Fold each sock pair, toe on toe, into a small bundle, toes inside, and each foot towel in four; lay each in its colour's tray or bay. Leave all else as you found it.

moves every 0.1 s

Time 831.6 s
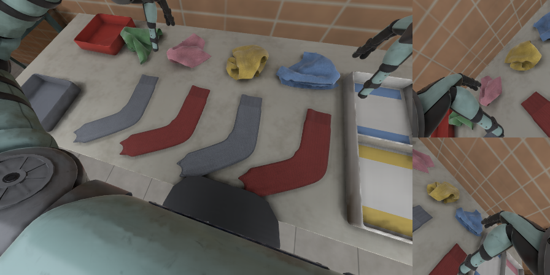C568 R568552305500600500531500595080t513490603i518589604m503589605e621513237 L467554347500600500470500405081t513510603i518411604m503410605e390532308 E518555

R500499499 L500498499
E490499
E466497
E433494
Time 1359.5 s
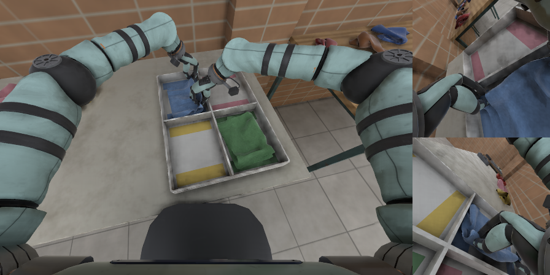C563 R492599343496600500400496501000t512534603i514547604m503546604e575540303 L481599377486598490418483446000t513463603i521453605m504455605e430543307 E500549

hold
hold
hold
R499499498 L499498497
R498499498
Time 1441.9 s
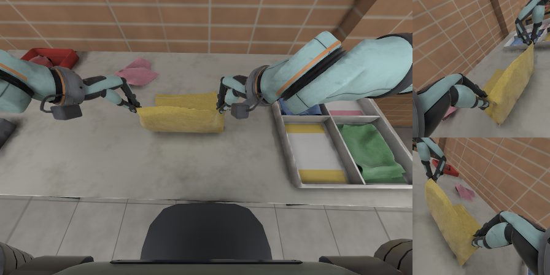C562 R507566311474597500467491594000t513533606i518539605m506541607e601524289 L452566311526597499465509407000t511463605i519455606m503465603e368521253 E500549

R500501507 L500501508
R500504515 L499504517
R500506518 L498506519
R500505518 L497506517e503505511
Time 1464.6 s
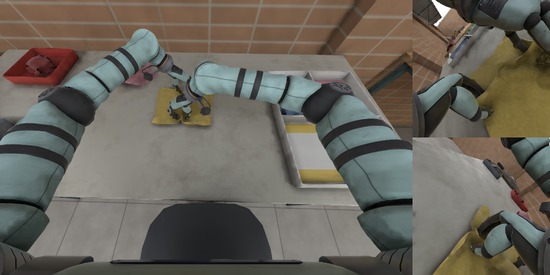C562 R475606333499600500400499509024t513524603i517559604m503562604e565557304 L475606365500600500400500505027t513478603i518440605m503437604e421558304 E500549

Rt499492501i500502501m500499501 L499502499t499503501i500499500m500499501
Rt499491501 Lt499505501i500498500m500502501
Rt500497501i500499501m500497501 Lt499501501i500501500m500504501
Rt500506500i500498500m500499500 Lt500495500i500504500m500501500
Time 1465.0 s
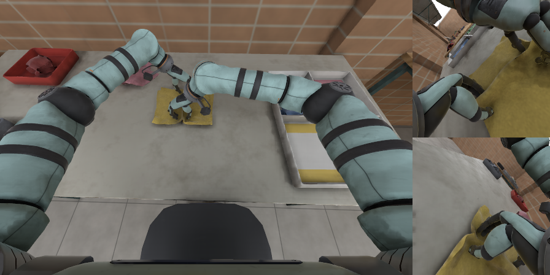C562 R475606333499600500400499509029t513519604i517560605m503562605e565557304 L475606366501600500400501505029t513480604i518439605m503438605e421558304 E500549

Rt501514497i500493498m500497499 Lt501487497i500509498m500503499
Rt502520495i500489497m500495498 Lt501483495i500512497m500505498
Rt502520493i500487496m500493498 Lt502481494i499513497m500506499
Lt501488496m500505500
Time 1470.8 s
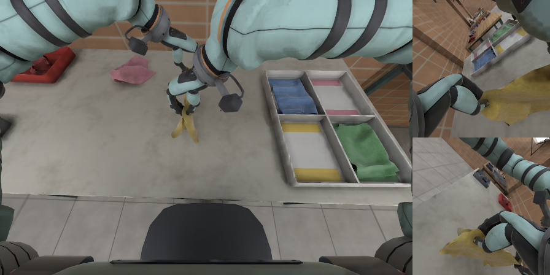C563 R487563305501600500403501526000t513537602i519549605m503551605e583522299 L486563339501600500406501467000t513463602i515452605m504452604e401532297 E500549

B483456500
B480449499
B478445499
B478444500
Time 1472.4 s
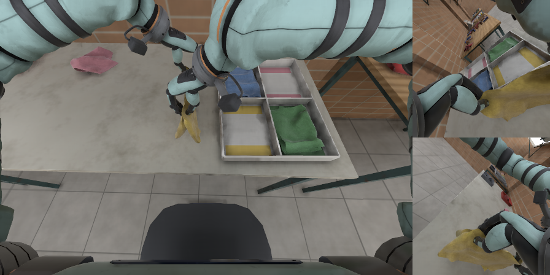C562 R486563306500600500403500526000t513537602i519549605m503551605e582522300 L485563339500600500406500467000t513463602i515452605m504452604e401532297 E500549

hold
hold
hold
L501498498
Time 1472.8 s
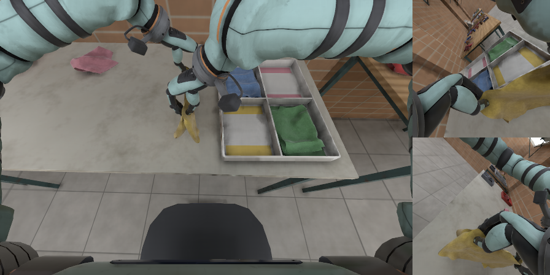C562 R486563306500600500403500526000t513537602i519549605m503551605e582522299 L485563339500600500406500467000t513463602i515452605m504452604e401532297 E500549

hold
hold
L500499500
hold
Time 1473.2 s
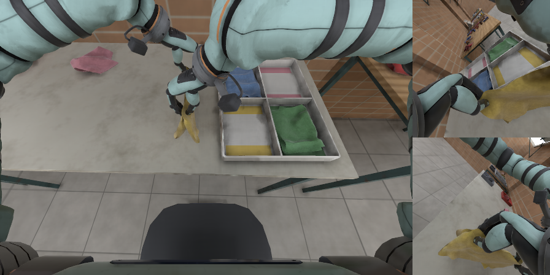C562 R486563306500600500403500526000t513537602i519549605m503551605e582522300 L485563339500600500406500467000t513463602i515452605m504452604e401532297 E500549

hold
hold
R503507496 L503506497
R506515494 L507514494
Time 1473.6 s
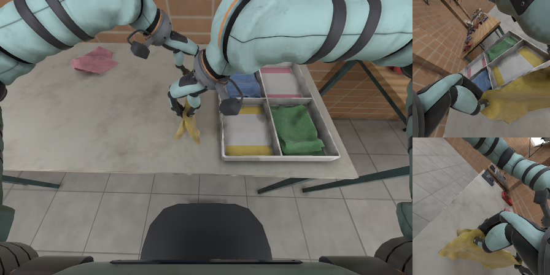C562 R487566305500600500403500526000t513537602i519549605m503551605e583523300 L486565338500600500406500467000t513463602i515452605m504452604e401533298 E500549

R508517493 L509517494
R508517493500499500500 L509516494
R510516494 L509515496
R512514497 L510513498
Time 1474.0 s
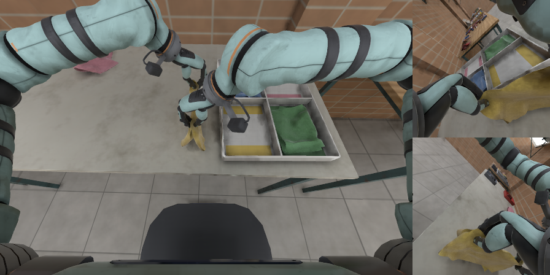C562 R491574303500600500403500525000t513537602i519549605m503551605e586528299 L490573336500600500406500467000t513463602i515452605m504452604e402537299 E500549

R512513499 L511512499
R512512498 L512512499
R514508499 L514509499
R516504499 L517505499
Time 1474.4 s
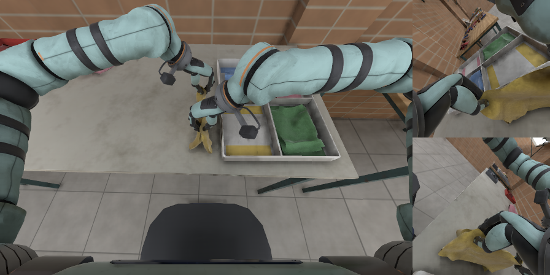C562 R496578303500600500403500525000t513537602i519549605m503551605e592532296 L495578336500600500406500467000t513463602i515452605m504452604e406540301 E500549

R517502499 L517503499
R517503498 L516504499
R517503498 L516504499
R517503499500500500500 L517503498
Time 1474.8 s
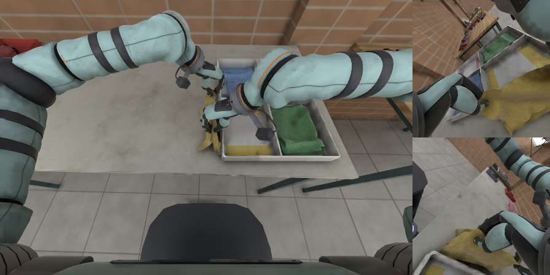C562 R504580303499600500403499525000t513537602i519549605m503551605e599533292 L503581336500600500406500467000t513463602i515452605m504452604e413542303 E500549

R518503499501500501500 L517503499500500501500
R519503498501500503500 L518503499499500502500
R519502498501500504500 L518503498
R518503499501500503500 L518503499500500502500
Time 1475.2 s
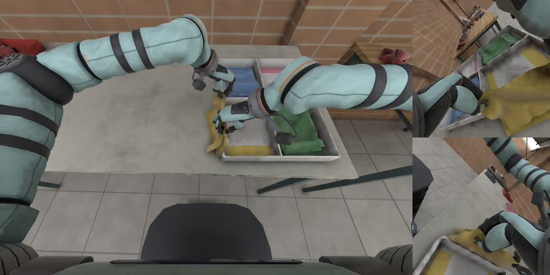C562 R512582303495600502403494525000t513537602i519549605m503551605e608535284 L511583336498600498406497467000t513463602i515451605m504452604e420542306 E500549

R517503499500500503500 L518503499
R518504498500500503500 L518503499500499502500
R517506498501500503500 L517505499500500502500
R516507499501500504500 L517506499500500502500
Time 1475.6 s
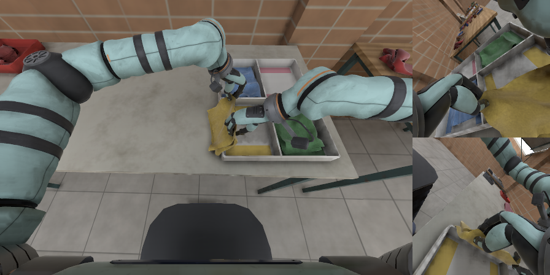C562 R519585303490599502404490525000t513537602i519549605m503551605e616536276 L519585336494600498406494467000t513463602i515452605m504452604e429542307 E500549

R516508499501500504500 L517506500499500503500
R517508499501500503500 L516506500499500503500
R517508498501500503500 L516507499500499502500
R514508498501500503500 L515507499500499502500
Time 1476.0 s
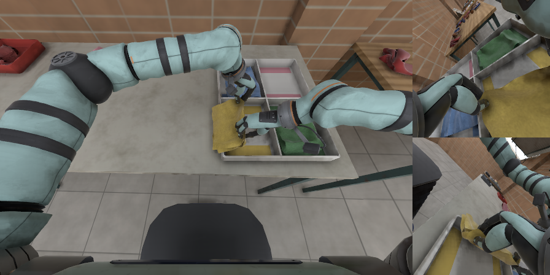C562 R527589303484599504404484525000t513537602i519549605m503551605e622537267 L526589336490599496406489467000t513463602i515452605m504452604e439543308 E500549

R508505498 L508504500
Ri498485494 L501500500
hold
Rm501493497 L498498499500500500500
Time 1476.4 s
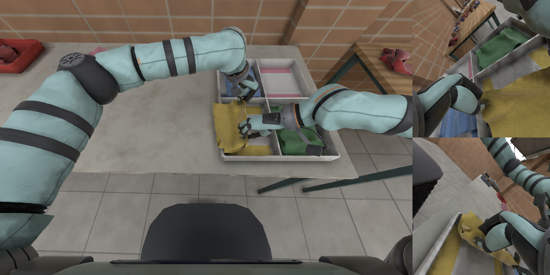C562 R529590303483598505405482525000t513537602i519549605m503551605e623537264 L529590336489599496407488466000t513463602i515452605m504452604e442543308 E500549

hold
L500498499
R504501499 L505501499500500501500
R511504499 L512504499
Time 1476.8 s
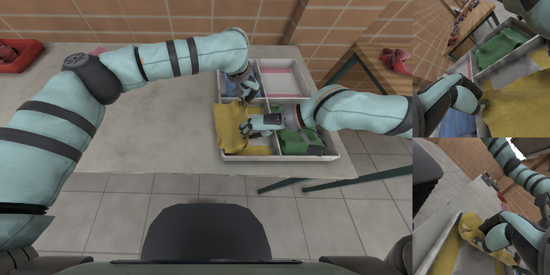C562 R531591303483598504405482525000t513537602i519549605m504551605e624537263 L531591336488599496407487467000t513463602i515452605m504452604e444543308 E500549

R515506498 L515505499500500502500
R516506498 L515506499499500502500
R516507499 L515507499499500502500
R515507499 L514507499500500502500
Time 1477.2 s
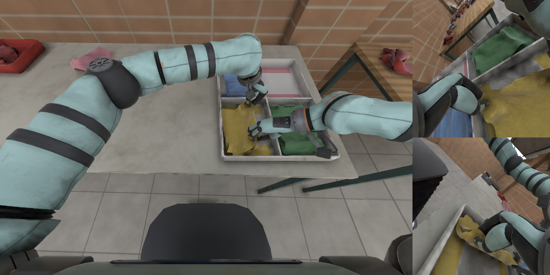C562 R538595303483598504405482525000t513537602i519549605m504551605e626536257 L537594336484599494407483467000t513463602i515452605m504452604e453545306 E500549

R511505499499500498500 L511506499m500505497
R507504498499500495500 L508505499
R505504498499500494500 L506505499
R505504499499500494500 L505504499
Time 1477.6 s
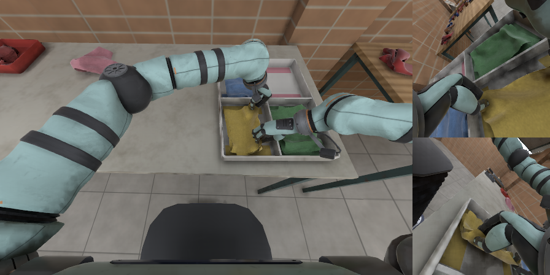C562 R542598302489599503404489525000t513537602i519549605m504551605e626535256 L541598336484598494407483467000t513463602i515452605m504452604e458546305 E500549

R505504500498500494500 L506504499
R505504500498500494500 L506504500
R503502500499500496500
L500499499
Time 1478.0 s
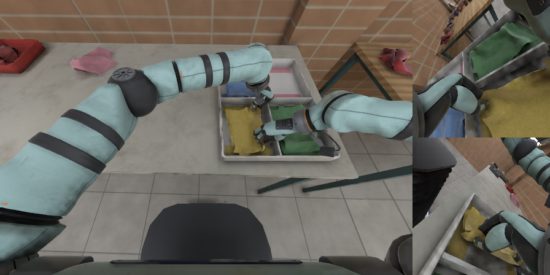C562 R544600303496600501403496525001t513537602i519549605m504551605e626536257 L544599336484598494407483467000t513463602i515451605m504452604e461548304 E500549

hold
hold
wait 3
R498499498 L498498499
hold
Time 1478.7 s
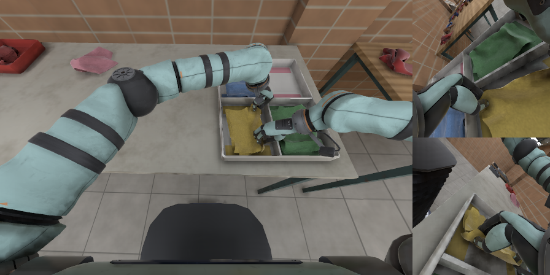C562 R544600303496600501403496525001t513537602i519549605m504551605e626536258 L544599336484599494407483467000t513463602i515451605m504452604e461548304 E500549

hold
L500498499
R500499499t502513494i498488495m500494497 L501498499t501486494i502513494m500504498
Rt500501499i499496498m499498499 L501498499t500498499i502505498m500499500
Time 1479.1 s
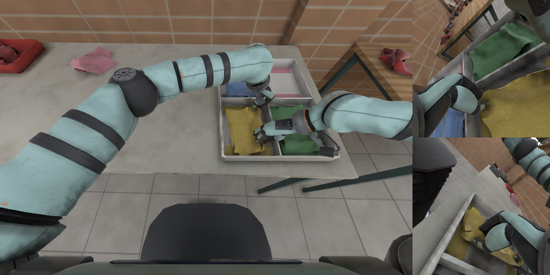C562 R544600303496600501403496525001t513537602i518549605m504550605e626536258 L544599336484599494407483467000t514464602i516451605m503452604e462548304 E500549

R500499499t500492502i500502500m499501500 L501498499t499507502i502499500m500497501
R500498499t500485502i500508500m499507500 Lt498515502i501492500m500492501
R500497499t500484502i500510501m500508501 L500497499t499516502i501490501m500492501
R499492498t500491501i500506501m500505501 L500492499t500510500i501493500m500495500
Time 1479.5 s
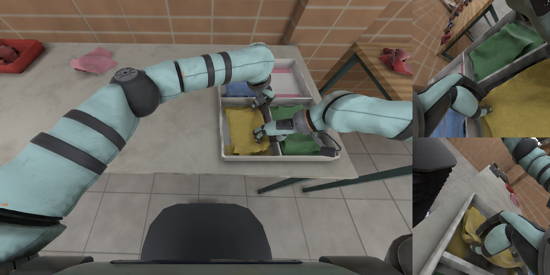C562 R545599303496600501403496525021t513522604i518557605m503557605e626536257 L545599336484599494407483467021t513477605i518444606m503444605e462547303 E500549

R499488498t500497500 L500486499t500503500
R499486499t500501500 L500484498
R500484499 L499484498
R501480498 L498480500
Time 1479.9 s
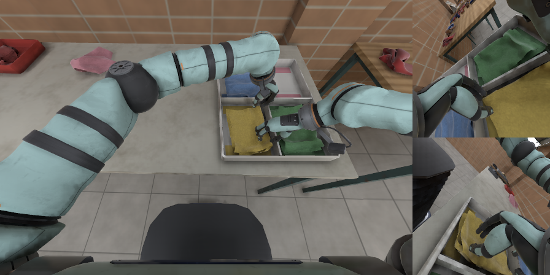C562 R545594302496600501403496525023t513522605i518557606m503557606e626533256 L545593336484599494407483467023t513478604i518443605m503443605e463544304 E500549

R501475498 L498475501
R501473497 L498473501
R500472496 L498473501
R500472497 L497473501
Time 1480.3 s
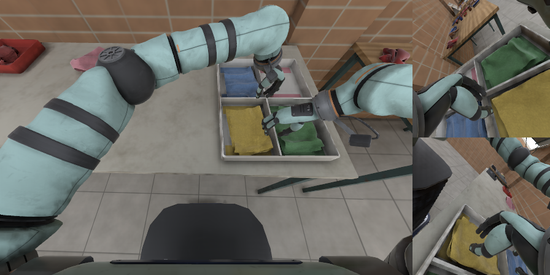C562 R546583301496600501403496525022t513522605i518557606m503557606e626527252 L545582337484599494407483467023t513478605i518443605m503443605e463538304 E500549

R500474498 L497476500e503485499
R500484498 L498485499
L498494499
hold
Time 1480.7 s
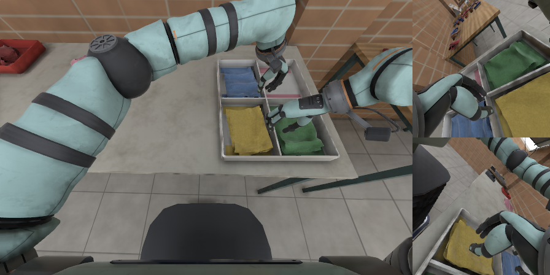C562 R546576301496600501403496525022t513522605i518557606m503557606e626524251 L544576337484599494407483467023t513478605i518443605m503443605e463534304 E500549

hold
R499498499 L499498499
R499497499500501500500t500498500i500501500m500501500 L497497499t500501500i500499500m500498500
R501493502501504500500 L487491499501496497500
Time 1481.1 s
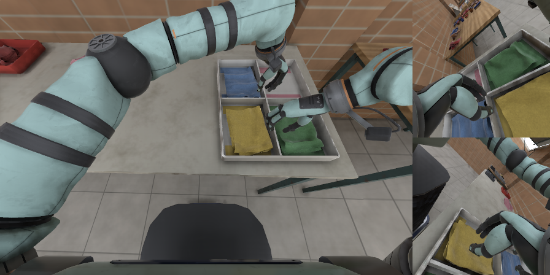C562 R546576301496600501404496526023t513521605i518557606m503558606e626524250 L543576338485599494407484466024t513479604i518442605m503442605e462534304 E500549

R502489504501507500500t500498500i500502500m500502500 L477486499503493495500t500503500i500498500m500497500
R502487505500509500500t500498500i500502500m500502500 L473484499503492494500i500498500
R502487505500509500500 L473483500503492493500t500503500i500497500m500498500
R503487504500509501500t500497500i500503500m500503500 L473484501503492493500t500503500m500498500
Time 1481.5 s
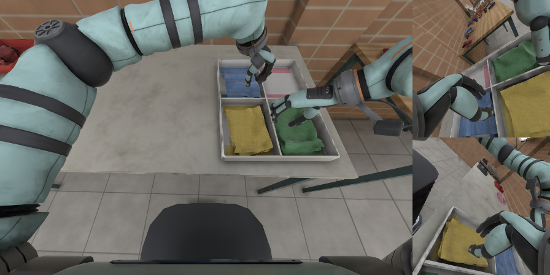C562 R548571304495600502408495539027t513519605i518559606m503560606e627522248 L533569338495600499411495454029t512481604i518440605m503440605e446531307 E500549

R503487504501509501500t500498500i500502500m500502500 L473485500503492494500i500497500m500498500
R503488505501509500500t500496500i500503500m500503500 L473484499503492494500t500503500m500497500
R502489505500509500500 L472484499502491494500
R499491510501508501500 L467488498500489495500
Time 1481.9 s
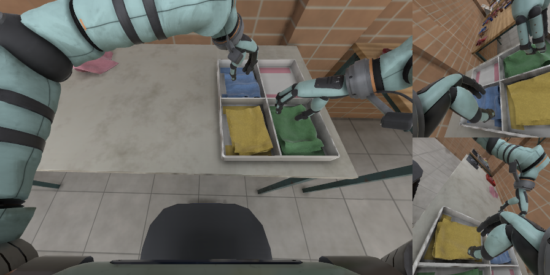C562 R549566307495600503414494551034t512516605i518563606m503563606e626520246 L521563339505600503419505442034t512484604i518437605m503437605e430529307 E500549

R496493515502508502500 L462491497499488496500
R494495517502508502500 L460492498498488497500
R493496517502507502500 L460491498498488497500
R493496516502507502500 L460491498498487497500
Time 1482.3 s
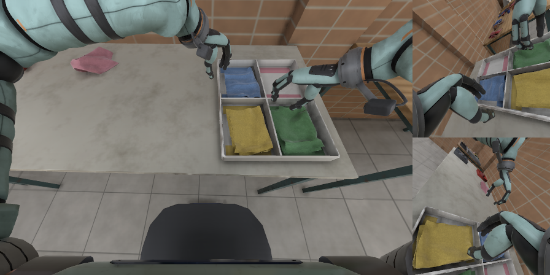C562 R548565314492600506420490559035t512515605i518563606m503563606e626522251 L506560338510600502430508429035t512485604i518437605m503437605e413526303 E500549

R493496516502508501500 L460491497497487497500
R493495516502508501500e495502516 L459491496497487497500
R494495517502507502500 L459492496498487497500
R494495517502507502500 L459491497498488497500
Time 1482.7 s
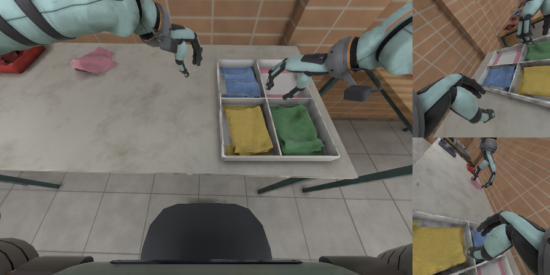C562 R545563322491599509428487568035t512515605i518563606m503563606e624523257 L488557337515599502446509416035t512485604i518437605m503436605e398523295 E500549

R494496517502508502500 L459490499498488497500
R494494518503508502500 L459491500498487497500
R493494518503507502500 L460492499498487497500
R492497516502506502500 L462495498498489497500
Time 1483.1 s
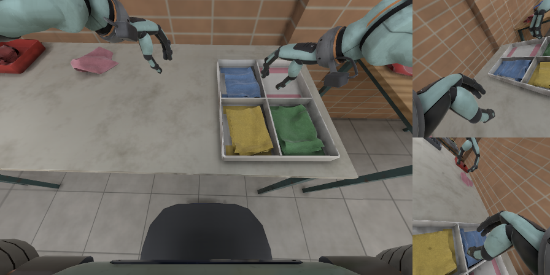C562 R542562332488598513438482576035t512515605i518563606m503563606e622525264 L468553337520598503466510406035t512485604i518437605m503436605e386521284 E500549

R490500514502505501500 L464499497498491496500
R489501514503505501500 L464501497499492496500
R488500515503505501500 L464501497499492496500
R489500514502504501500 L464500496499491496500
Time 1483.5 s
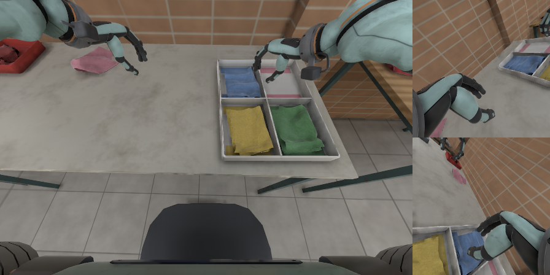C562 R537562339488598517444479580035t512515605i518563606m503563606e618528271 L452554337527596504479510403035t512485604i518437605m503436605e376521271 E500549

R489501513502504501500 L464499496499491496500
R489501514503505502500 L465499496499492496500
R490501514503505502500 L465500496499492496500
R490501514502504501500 L464499495499491496500
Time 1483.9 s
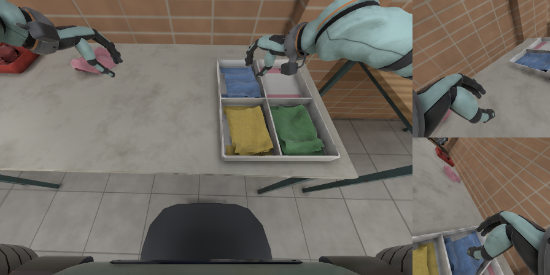C562 R533563346487597521450476583035t512515605i518563606m503563606e614531278 L437555335533594507493509401035t512485604i518437605m503436605e370520257 E500549

R489501513502504501500 L466498495499492497500
R493500507 L479498497499495498500
hold
L501498499
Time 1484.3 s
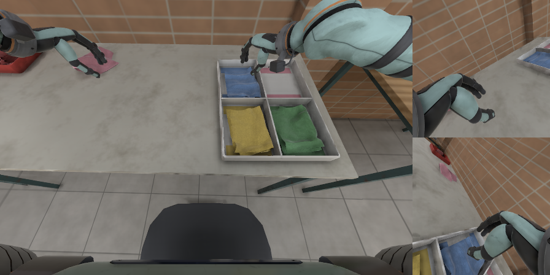C562 R530564349487597522452474584035t512515605i518563606m503563606e611532282 L429554335535593508499508400035t512485604i518437605m503436605e368519249 E500549

hold
R501498499
hold
R501498499
R502498499 L502499499
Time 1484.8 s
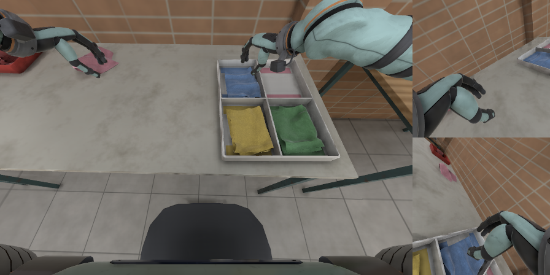C562 R531564349487597523452474584035t512515605i518563606m503563606e611532281 L430554335535594508499508400035t512485604i518437605m503436605e368519249 E500549

hold
hold
hold
B500503500
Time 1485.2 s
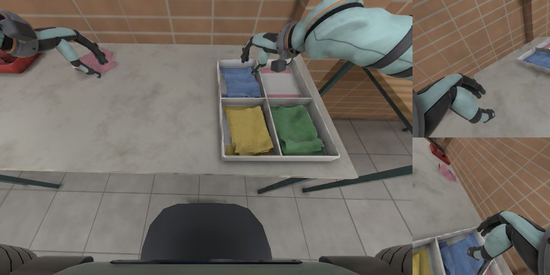C562 R531564349487597523452474584035t512515605i518563606m503563606e611532281 L430554335534594507499508400035t512485604i518437605m503436605e368519250 E500549

B500513500
B500527500
B500540501
B500550501
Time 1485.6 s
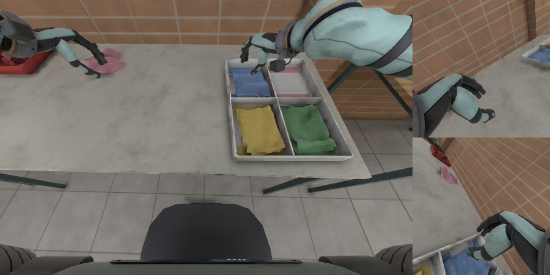C562 R530564349487597523452474584035t512515605i518563606m503563606e612532282 L429554335534594508499508400035t512485604i518437605m503436605e369519249 E500549

B500556501
B500558501
B500557501
B500552501
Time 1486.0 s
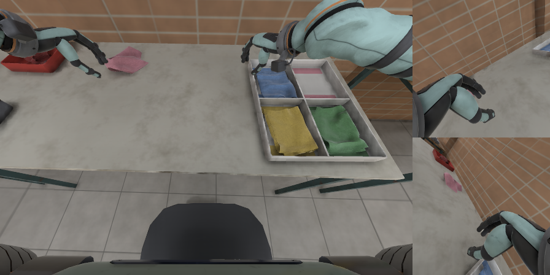C562 R531564349487597523452474584035t512515605i518563606m503563606e615532281 L430555335535593508499508400035t512485604i518437605m503436605e372519250 E500549

B500543501
B500532501
B500519500
B501508500
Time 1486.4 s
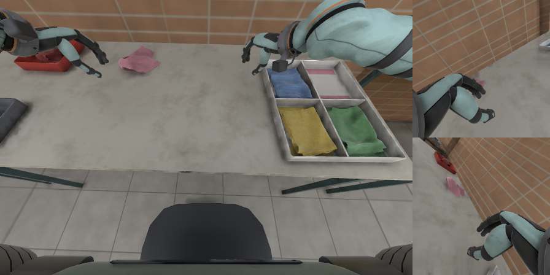C562 R532564349488597523452474584035t512515605i518563606m503563606e614532281 L431555335535593508499508400035t512485604i518437605m503436605e370519250 E500549

B504510500
B509521500
B513533500
B517544500
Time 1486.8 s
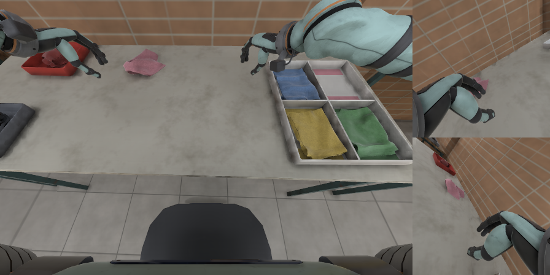C562 R530564350486596522453474584035t512515605i518563606m503563606e612532281 L429554335534594507499508400035t512485604i518437605m503436605e368519249 E500549

B520551501
B522555501
B522556500
B522555500
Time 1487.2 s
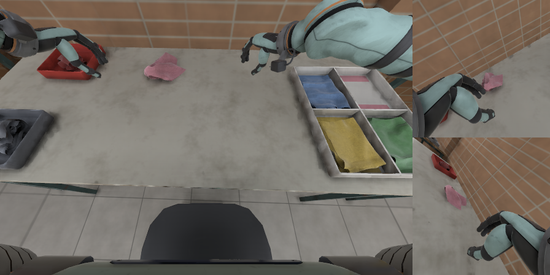C562 R531564349487597522452474584035t512515605i518563606m503563606e615532280 L430555335535594507499508400035t512485604i518437605m503436605e371519248 E500549

B520550501
B517543501
B513533500
L504496497 B508522500
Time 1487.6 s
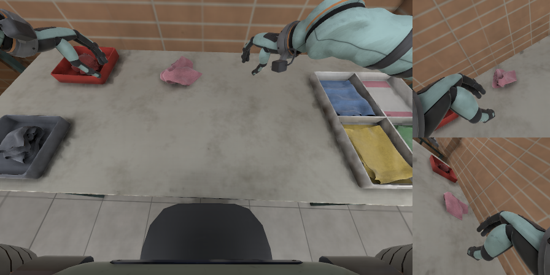C563 R532564349488597522452474584035t512515605i518563606m503563606e615532280 L431555334535593507499508400035t512485604i518437605m503436605e371518248 E500549

B504510500
hold
hold
hold
